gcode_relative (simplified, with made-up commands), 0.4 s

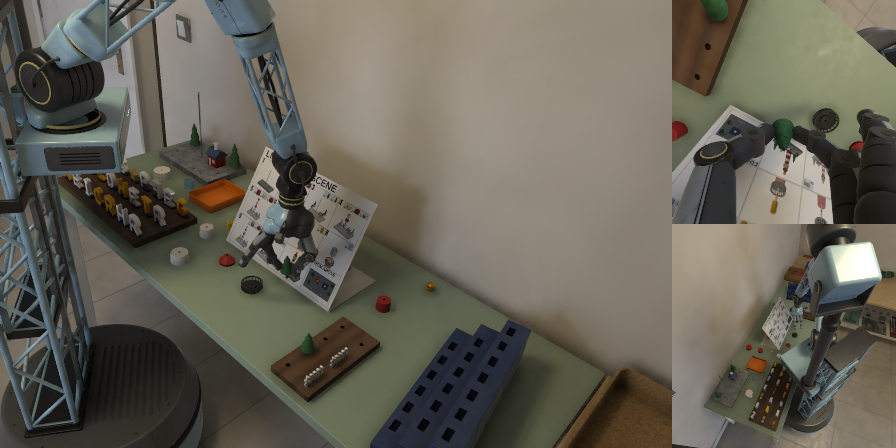R 540 -231 123, -2 1 -100, -88 47 3, 21, tips 0 -25 175, 30 102 173, 0 20 177, -30 104 173. Base. Camera 331 -1312 951, 24 81 -54, 97 -24 8

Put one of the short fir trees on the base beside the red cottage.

G91 G1 X-39.3 Y98.4 Z10.2 A0.1 B0.1 C2.9 S6.3
M100 (thumb) 0.0 0.9 0.4
M100 (index) 0.0 -4.0 1.1
M100 (ring) 0.0 -4.0 1.8
